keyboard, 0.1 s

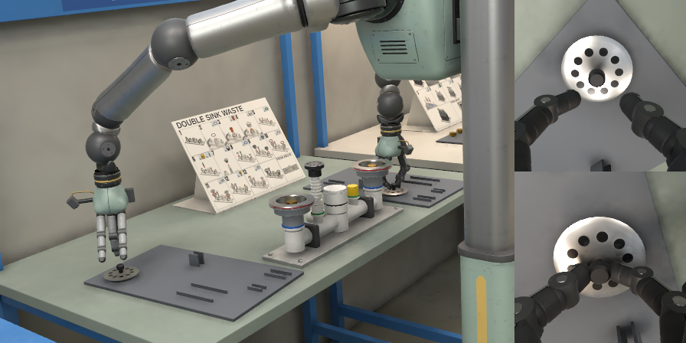R 345 602 2051, 0 100 0, -88 0 -48, 12, tips 0 -16 144, 23 86 142, 0 13 146, -23 78 145. L -372 556 1581, 0 100 0, -10 0 99, 31, tips 0 25 145, 23 -103 129, 0 -24 146, -23 -103 129. Base. Camera 641, -2 25 97, 100 9 0

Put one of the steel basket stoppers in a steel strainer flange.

R> d1 r1 s1 x11 thumb 0 -6 3 index 0 0 1 middle 0 12 6
